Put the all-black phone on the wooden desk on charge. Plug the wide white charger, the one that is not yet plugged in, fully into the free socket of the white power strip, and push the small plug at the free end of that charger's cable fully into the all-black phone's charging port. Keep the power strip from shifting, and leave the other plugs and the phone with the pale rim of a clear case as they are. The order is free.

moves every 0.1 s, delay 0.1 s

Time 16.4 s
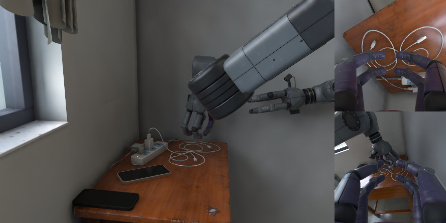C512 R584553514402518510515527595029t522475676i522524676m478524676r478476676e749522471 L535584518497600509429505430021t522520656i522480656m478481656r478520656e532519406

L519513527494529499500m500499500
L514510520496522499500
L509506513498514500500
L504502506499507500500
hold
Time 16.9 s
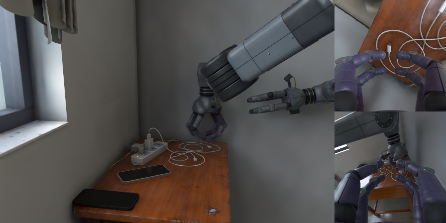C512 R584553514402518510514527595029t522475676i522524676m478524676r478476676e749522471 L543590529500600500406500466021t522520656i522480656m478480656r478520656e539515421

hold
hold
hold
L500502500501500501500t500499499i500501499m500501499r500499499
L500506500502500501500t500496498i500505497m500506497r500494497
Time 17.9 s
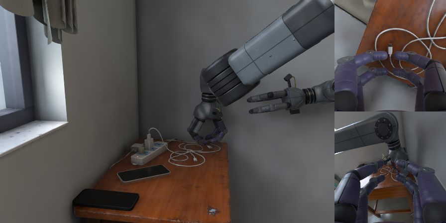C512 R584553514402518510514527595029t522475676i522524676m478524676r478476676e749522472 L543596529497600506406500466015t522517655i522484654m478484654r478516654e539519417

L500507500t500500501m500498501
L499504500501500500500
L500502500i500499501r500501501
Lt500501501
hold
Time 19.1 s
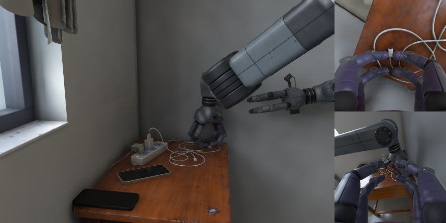C512 R584553514402518510514527595029t522475676i522524676m478524676r478476676e749522472 L543598529497600508406500466007t522513656i522487656m478489656r478512656e539519417

Li500499500m500505500r500495500
Lm500505500r500495500
Lm500505500r500494500
Lm500506499r500494499
Lt500499500i500501500m500502498r500497498
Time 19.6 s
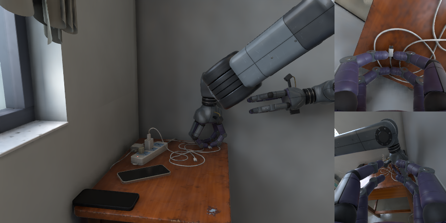C512 R584553513402518510514527595029t522475676i522524676m478524676r478476676e749522472 L543598529497600508406500466009t522515655i522486656m478493657r478508657e539519416

Lt500496499i500504498m500505496r500495496
Li500505498m500507496r500493496
Lm500507496
hold
hold
Lt500497499
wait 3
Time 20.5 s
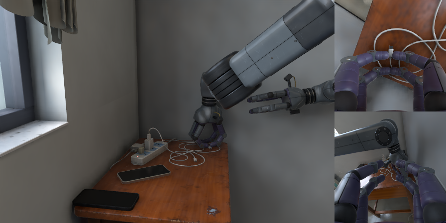C512 R584553514402518510514527595029t522475676i522524676m478524676r478476676e749522472 L543598529497600508406500466006t522513655i522488655m478493657r478508657e539519417

L501501500
L501498500
L501496500
L500495500
hold
L499498500
hold
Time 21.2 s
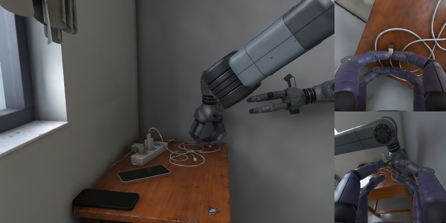C512 R584553514402518510514527595029t522475676i522524676m478524676r478476676e749522472 L543597529497600508406500466005t522512655i522488655m478493657r478508657e538519416

hold
hold
L500498499t500495497i500509495m500511493r500488493
L500496499500499500500t500494497i500510495m500512493
L499494495501495500500m500513493r500487493
L498492489501490500500t500493496i500511494m500514492r500486492
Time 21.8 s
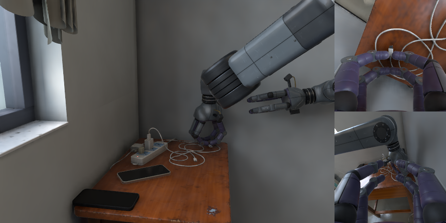C512 R584553514402518510514527595029t522475676i522524676m478524676r478476676e749522472 L543595529497600508407500464005t522512655i522488656m478493656r478507657e537519415

L497491481502483499500t500492495i500512493m500515491r500485491
L497491475503477498500i500513493
L495492470504472498500t500491495i500514492m500516490r500484490e488509464
L495493466505468498500e489509460
L494494465505467497500t500490494i500515491m500518489r500482489
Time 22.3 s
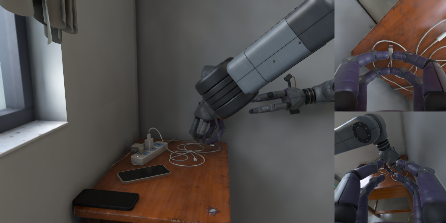C512 R584553514402518510514527595029t522475676i522524676m478524676r478476676e749522472 L540590516495599513429506429004t522512656i522489656m478493657r478507657e531524397

L494495465506467496500t500489492i500516490m500518488r500481488
L493495465506466496500
L493496465506466497500t500488491i500517489m500519487r500480487
L493496466506467497500
L493497466507467496500t500487491i500518488m500521486r500479486
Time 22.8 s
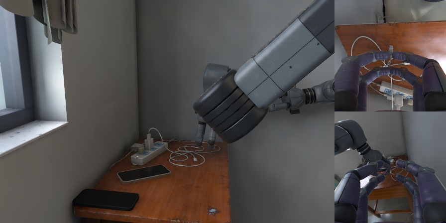C512 R584553514402518510514527595029t522475676i522524676m478524676r478476676e749522472 L537587497491597521487520403004t522512656i522489656m478494656r478507657e531528373

L492497466507467495500
L492498466506467495500t500486490i500520487m500522485r500478485
L491498466505467495500
L490499466505467494500
L490500467505467494500
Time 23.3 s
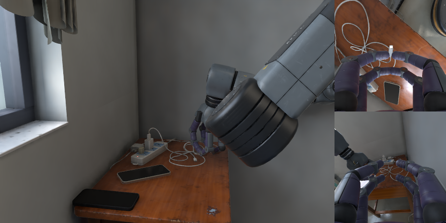C512 R584553514402518510514527595029t522475676i522524676m478524676r478476676e749522472 L531585476485595526555530422004t522512656i522489656m478494656r478507657e534528351

L489501467504467494500e509497470
L488501468504467494500
L487501468503467494500
L487502468502467493500
L487503468502467493500
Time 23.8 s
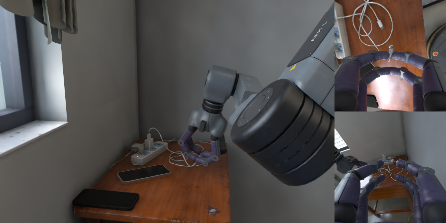C512 R584553514402518510514527595029t522475676i522524676m478524676r478476676e749522472 L524586458482596522594524474004t522512656i522489656m478494656r478507657e541528335

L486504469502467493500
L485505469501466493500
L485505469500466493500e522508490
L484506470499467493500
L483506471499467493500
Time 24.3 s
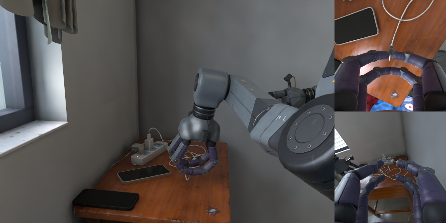C512 R584553514402518510514527595029t522475676i522524676m478524676r478476676e749522472 L515589440485598514593509537004t522512656i522489656m478494656r478507657e554532327

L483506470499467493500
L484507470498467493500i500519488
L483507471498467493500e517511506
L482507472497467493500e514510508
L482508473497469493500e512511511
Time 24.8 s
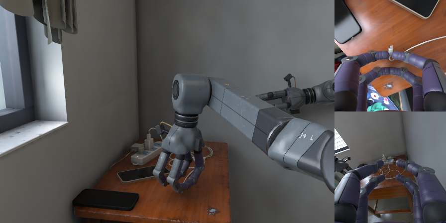C512 R584553514402518510514527595029t522475676i522524676m478524676r478476676e749522472 L507592425493600505558500582000t522507653i522494653m478494656r478507657e566538329

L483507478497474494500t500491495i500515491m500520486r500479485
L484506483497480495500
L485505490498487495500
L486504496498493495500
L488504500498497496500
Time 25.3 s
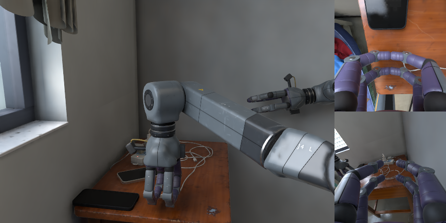C512 R584553514402518510514527595029t522475676i522524676m478524676r478476676e749522471 L498596415504600500521499598000t522507653i522494653m478494656r478507657e567542336

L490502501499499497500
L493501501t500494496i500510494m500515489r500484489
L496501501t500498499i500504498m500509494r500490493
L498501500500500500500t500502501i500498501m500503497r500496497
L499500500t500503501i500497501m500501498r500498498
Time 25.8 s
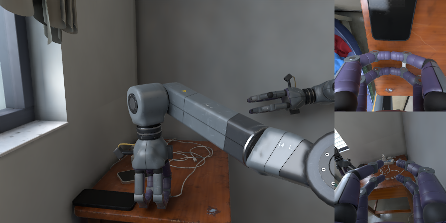C512 R584553514402518510514527595029t522475676i522524676m478524676r478476676e749522471 L494597416508600499520500598000t522508654i522494653m478494656r478507656e564542339

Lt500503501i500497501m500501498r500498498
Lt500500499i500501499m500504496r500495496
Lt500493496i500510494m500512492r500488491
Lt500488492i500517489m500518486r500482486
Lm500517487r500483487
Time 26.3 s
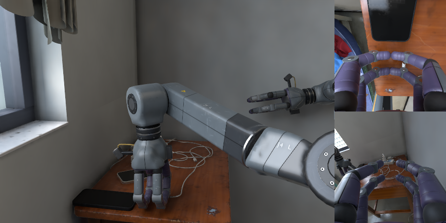C512 R584553514402518510514527595029t522475676i522524676m478524676r478476676e749522472 L494597416508600499519500598000t522508653i522494653m478493654r478507654e564542339

Lt500495497i500509495m500511492r500489492
Lt500498499i500505497m500508495r500492495
L500497500t500502499i500500498m500501497r500498497
L501495500t500509502i500491502m500490501r500510501
L502493501500499500500t500513503i500484503m500482502r500518502
L504491503500498500500t500511503i500486504m500483503r500517503
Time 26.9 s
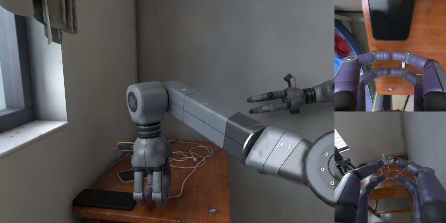C512 R584553514402518510514527595029t522475676i522524676m478524676r478476676e749522472 L495594416508600499518500598016t522519656i522484655m478482654r478518655e564543339

L508492506500495500500t500505501i500492502m500490502r500510502
L512495508499492499500m500498501r500502501e505503504
L515497509499491499500t500499500m500502500r500499500
L515497510500491500500i500501500r500498500
L515498510500491500500m500502500r500498500
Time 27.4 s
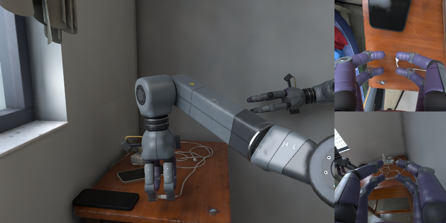C512 R584553514402518510514527595029t522475676i522524676m478524676r478476676e749522472 L501592420508600500505500600022t522521656i522479656m478477656r478523656e567545342

L514498509500492500500m500502500r500498500
L511498507500494500500t500499500r500498500
L507499504500496500500m500502500
L503500502500498500500
Lr500499500
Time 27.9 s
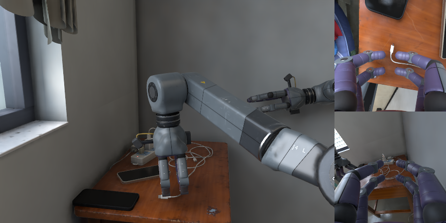C512 R584553514402518510514527595029t522475676i522524676m478524676r478476676e749522472 L506591423508600500494500600020t522520656i522480656m478480656r478521656e571547344

hold
Li500501500m500501500r500499500
Lr500499500
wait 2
L500502497500502500500
L500504494500505500500
L499506492500507500500
L499508491500508500500
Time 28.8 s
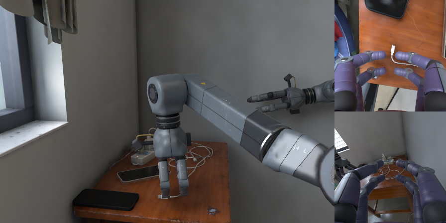C512 R584553514402518510514527595029t522475676i522524676m478524676r478476676e749522472 L506593421508600500501500600019t522519656i522481656m478481655r478519656e571546342

L499508494500506500500
L500506498
L500504502500501500500
L501503504
L501504504e497499500
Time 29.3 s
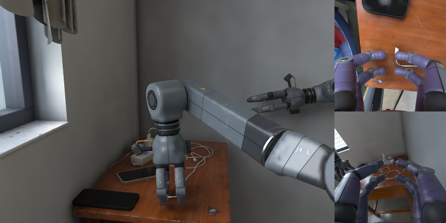C512 R584553514402518510514527595029t522475676i522524676m478524676r478476676e749522472 L506596420508600499507500600018t522518655i522481656m478481655r478519656e571545340

L500505503
L500504502
L500503501t501501502
L500500501
L501499501
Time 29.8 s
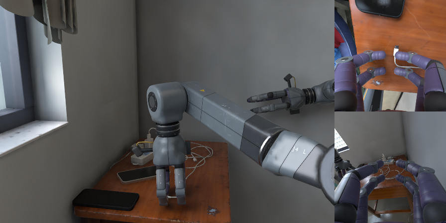C512 R584553514402518510514527595029t522475676i522524676m478524676r478476676e749522472 L506597422508600499507500600019t522519656i522481656m478481655r478519656e570545340

L501498504t500501501
L500498506
L500499507
L500500506t500500499
L501500503
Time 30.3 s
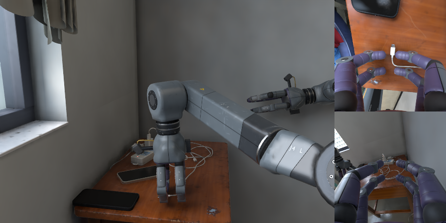C512 R584553514402518510514527595029t522475676i522524676m478524676r478476676e749522472 L506596424508600499507500600020t523520657i522481656m478481655r478519656e569546343

Lt500499499
hold
hold
hold
hold
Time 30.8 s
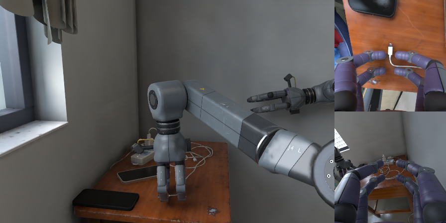C512 R584553514402518510514527595029t522475676i522524676m478524676r478476676e749522472 L506596425508600499507500600019t523519656i522481656m478481655r478519656e569546343

hold
hold
hold
hold
hold
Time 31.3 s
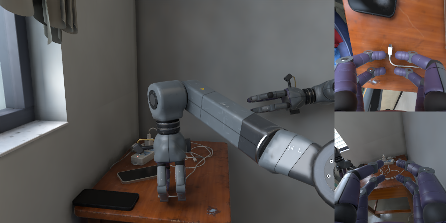C512 R584553514402518510514527595029t522475676i522524676m478524676r478476676e749522472 L506596425508600499507500600019t523519656i522481656m478481655r478519656e569546343

hold
hold
hold
L499503500t500496500i500504500m500504500r500496500
L499505500t500495500i500505500r500495500
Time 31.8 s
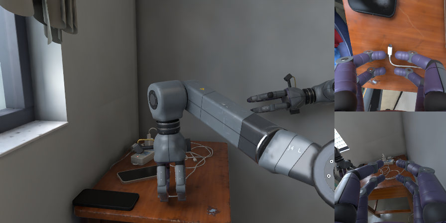C512 R584553514402518510514527595029t522475676i522524676m478524676r478476676e749522472 L506597425508600499507500600017t523518656i522482656m478481656r478519656e569546343

L499504500m500504500r500495500
Lt500497500i500505500m500505500r500495500
Lt500497500i500505500r500495500
Li500505500m500504500r500495500
Lt500501500i500499500m500505500r500495500
